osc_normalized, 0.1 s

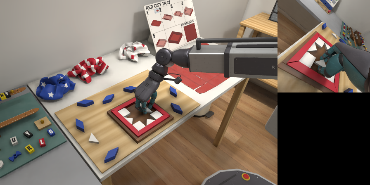R 477 414 836, 1 -6 -100, -18 98 -6, 20, tips 15 29 122, 24 63 123, 6 65 123, -8 29 65, -17 31 56. Base. Camera -87 800 1492, 66 -40 -64, -49 -87 4

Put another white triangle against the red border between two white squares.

[0.000, 0.001, 0.007, -0.092, -0.025, -0.008, 0.39, 0.000, -0.008, 0.000, 0.000, 0.033, 0.000, 0.000, 0.014, 0.001, -0.001, 0.000, 0.027, -0.004, -0.007, 0.021, 0.000, 0.000, 0.000]
